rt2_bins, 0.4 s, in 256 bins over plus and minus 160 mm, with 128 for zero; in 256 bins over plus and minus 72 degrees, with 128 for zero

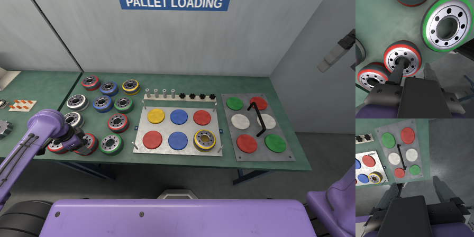R 475 -490 384, 0 0 -100, 0 -100 0, 94. L 349 423 54, 0 0 -100, -77 -64 0, 52. Base. Head 0 57. Camera 120 0 647, 54 0 -84, 0 -100 0

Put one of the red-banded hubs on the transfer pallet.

0 128 128 128 128 128 128 0 127 128 113 128 128 128 113 128 128 128 128 128
